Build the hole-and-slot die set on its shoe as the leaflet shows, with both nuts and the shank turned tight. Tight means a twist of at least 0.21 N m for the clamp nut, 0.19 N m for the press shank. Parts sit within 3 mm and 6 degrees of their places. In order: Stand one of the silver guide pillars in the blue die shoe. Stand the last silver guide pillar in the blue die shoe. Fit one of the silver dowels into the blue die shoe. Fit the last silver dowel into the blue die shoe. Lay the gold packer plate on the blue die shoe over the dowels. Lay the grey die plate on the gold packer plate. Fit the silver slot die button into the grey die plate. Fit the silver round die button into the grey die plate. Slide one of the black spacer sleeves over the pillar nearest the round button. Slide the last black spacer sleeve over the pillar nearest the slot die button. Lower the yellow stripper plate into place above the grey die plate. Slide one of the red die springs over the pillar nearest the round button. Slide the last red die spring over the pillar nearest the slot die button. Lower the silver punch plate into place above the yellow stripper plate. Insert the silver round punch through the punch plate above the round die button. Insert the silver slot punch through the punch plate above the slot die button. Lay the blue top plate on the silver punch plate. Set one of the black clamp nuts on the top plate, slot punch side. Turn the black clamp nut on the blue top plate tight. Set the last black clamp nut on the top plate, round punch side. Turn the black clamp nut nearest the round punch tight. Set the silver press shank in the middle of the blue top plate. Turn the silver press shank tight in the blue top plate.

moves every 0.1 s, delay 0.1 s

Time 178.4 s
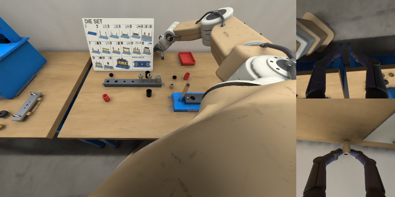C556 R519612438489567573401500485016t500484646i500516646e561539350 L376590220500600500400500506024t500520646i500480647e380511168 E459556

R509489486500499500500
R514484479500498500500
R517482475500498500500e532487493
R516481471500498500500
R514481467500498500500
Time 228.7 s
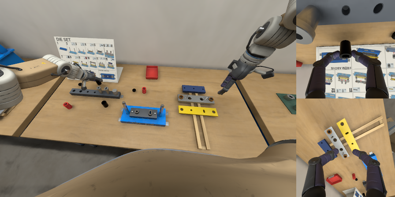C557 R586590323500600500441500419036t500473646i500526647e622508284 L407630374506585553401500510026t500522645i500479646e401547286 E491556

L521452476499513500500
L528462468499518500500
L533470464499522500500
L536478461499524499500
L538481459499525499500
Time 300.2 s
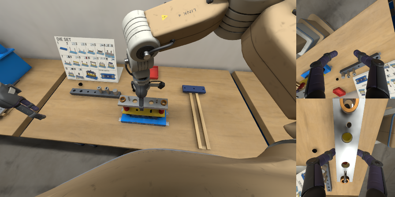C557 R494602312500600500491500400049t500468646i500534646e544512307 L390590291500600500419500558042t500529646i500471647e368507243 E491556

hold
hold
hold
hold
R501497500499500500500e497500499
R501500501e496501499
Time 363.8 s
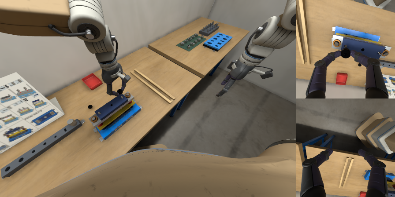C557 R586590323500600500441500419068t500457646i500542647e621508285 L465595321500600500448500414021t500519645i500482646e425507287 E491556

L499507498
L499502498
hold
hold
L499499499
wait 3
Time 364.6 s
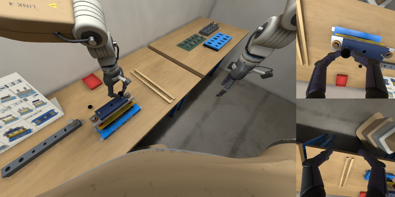C557 R586590323500600500441500419068t500457646i500542647e621508285 L465598321500600500448500414021t500519645i500482646e425509288 E491556

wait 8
L500499499501500502500
L500500499503500504500
L500500498504500505500
L499499498503500505500
hold
hold
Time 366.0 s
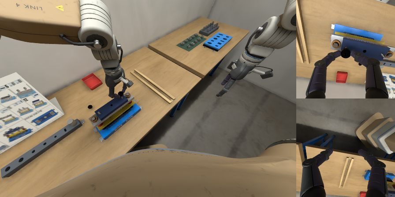C557 R586590323500600500441500419068t500457646i500542647e621508285 L465598321493600504448500415021t500519645i500482646e429509288 E491556

hold
hold
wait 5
L499502498
L499506498
L499508498
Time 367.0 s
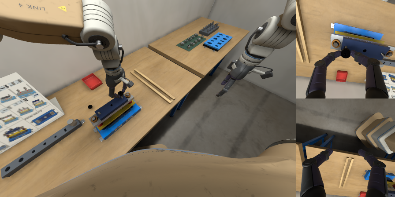C557 R586590323500600500441500419068t500457646i500542647e621508285 L465599321493600504448500415021t500519645i500482646e429509288 E491556

L499507499
L499506499
L499505499
L499503499
hold
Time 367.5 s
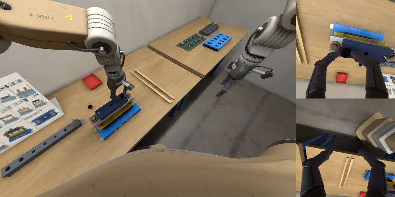C556 R586590323500600500441500419068t500457646i500542647e621508285 L465603321493600504448500415021t500519645i500482646e429512289 E491556

hold
Lt500492497i500512496
Lt500499500i500501500
L498500499t500502500i500498500
Lt500503500i500496500
Lt500506500i500492500
Lt500506500
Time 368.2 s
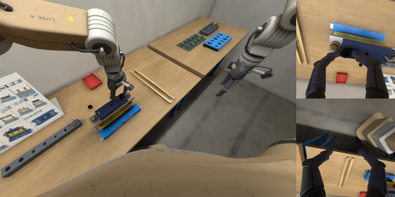C557 R586590323500600500441500419068t500457646i500542647e621508285 L465603321493600504448500415030t500524646i500478647e429512289 E491556

Lt500503500i500496500
hold
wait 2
L499498499499497498500
L498498499497491494500
L498499499496490493500
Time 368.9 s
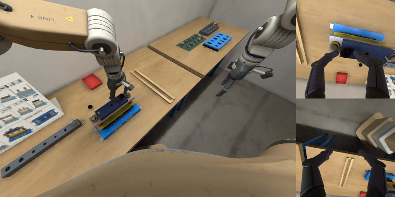C557 R586590323500600500441500419068t500457646i500542647e621508285 L465603321494600504449500414037t500527646i500474647e428512289 E491556

L498499499498494496500
hold
hold
hold
L499499498
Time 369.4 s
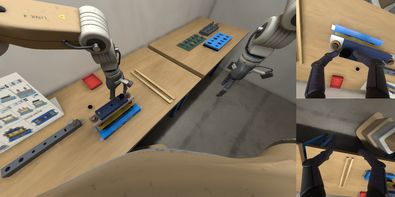C557 R586590323500600500441500419068t500457646i500542647e621508285 L465603321500600500458500409037t500527646i500474647e425513290 E491556

L499499497500498500500
L499498497500487500500
L499497498500474500500e501503501
L499497499500467500500
L499497499500468500500
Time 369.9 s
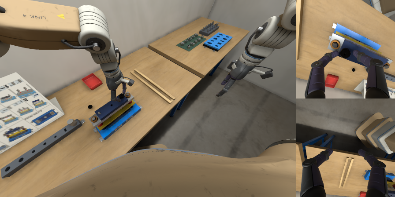C557 R586590323500600500441500419068t500457646i500542647e621508285 L465603321500600500474500403037t500527646i500474647e424514290 E491556

L499498498500480500500
L499499498
hold
hold
L500499498t500495500i500506500
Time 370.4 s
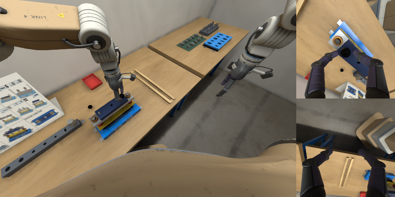C557 R586590323500600500441500419068t500457646i500542647e621508285 L465602321500600500505500400037t500527646i500474647e424515290 E491556

L501499498t500499500i500502500
Lt500494498i500510497
Lt500496500i500505500
hold
Lt500498501i500498501
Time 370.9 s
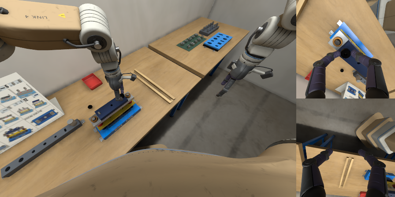C557 R586590323500600500441500419068t500457646i500542647e621508285 L466602321500600500505500400025t500521645i500480646e424515290 E491556

Lt500500501i500502499
L499500498501503500500t500494498i500512496
L499500498500523500500t500488495i500521492
L499500498500544500500t500485494i500524490e505492498
L499499498500556499500
L499499498500558499500i500523490
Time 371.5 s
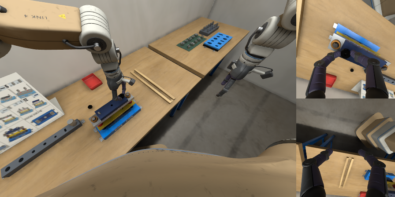C557 R586590323500600500441500419068t500457646i500542647e621508285 L466603321500600500465500406021t500519645i500481646e425514290 E491556

L499499498500559500500e507488496
L499499498500558500500
L499499498500559500500
L499499499500558500500
L499499499500558500500e510489495
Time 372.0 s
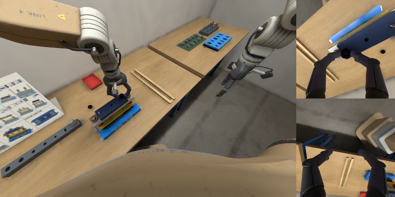C557 R586590323500600500441500419068t500457646i500542647e621508285 L466603320500600500401500484021t500519645i500482646e427508288 E491556

L500499499500559500500
L500499499500559500500
L500499499500559499500e504497499
L500499499500559499500e500501501
L500499499500557499500e500503502
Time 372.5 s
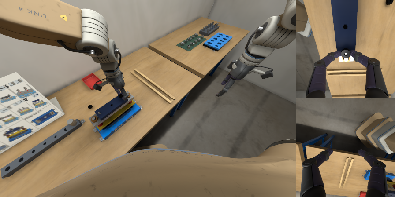C556 R586590323500600500441500419068t500457646i500542647e621508285 L465603321500600499437500578021t500520645i500482646e431503286 E491556

L500499499501557500500e501502501
L501499498501559500500e502502501
L501499498500558500500e502502501
L501499498500559500500e502502501
L500499498500558499500e501502501
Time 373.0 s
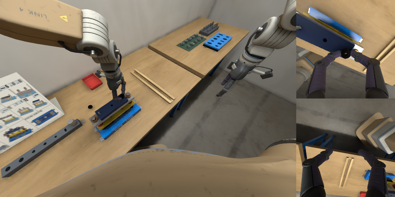C557 R586591323500600500441500419068t500457646i500542647e622508285 L465603321499600500534500594021t500520645i500482646e431503286 E491556

L501499498500559499500e500503501
L501499498500559500500
L501499498500559500500e502502501
L500499498500559500500e499504502
L500499498500559499500
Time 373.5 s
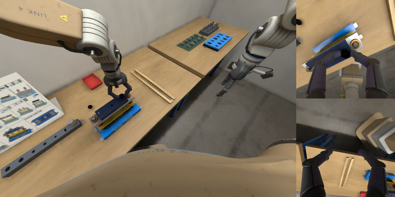C557 R586590323500600500441500419068t500457646i500542647e622508285 L466603321499600500599501517021t500519645i500482646e431503285 E491556

L500499497500558500500e502500500
L500499497500558500500e500504502
L500499497500559500500
L500499497499554500500
L499499497500536500500
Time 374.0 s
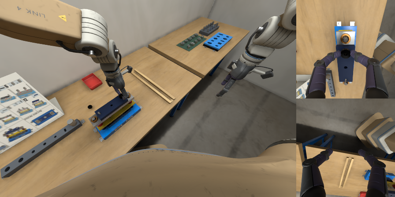C557 R586590323500600500441500419068t500457646i500542647e622508285 L466603321500600500557500418021t500519645i500482646e432502285 E491556

hold
L499499497500502500500
L499499497499500500500
hold
hold
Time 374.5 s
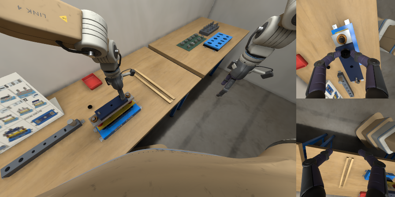C557 R586590323500600500441500419068t500457646i500542647e621508285 L466603321500600500546500411021t500519645i500482646e432501284 E491556

Lt500489496i500518494
Lt500496499i500506498
L499499498t500501500i500499500
Lt500503500i500498500
Lt500505500i500496500
Lt500506500i500495500
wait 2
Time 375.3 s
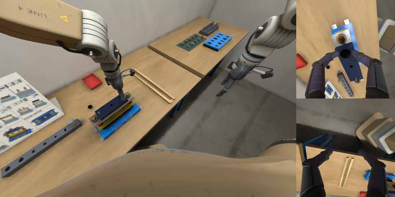C557 R586590323500600500441500419068t500457646i500542647e621508285 L466603321500600500547500411033t500525645i500475646e432501285 E491556

L500499499500496500500
L500499498501478500500
L499499498501457500500
L498499498500445500500
L498499499500444500500
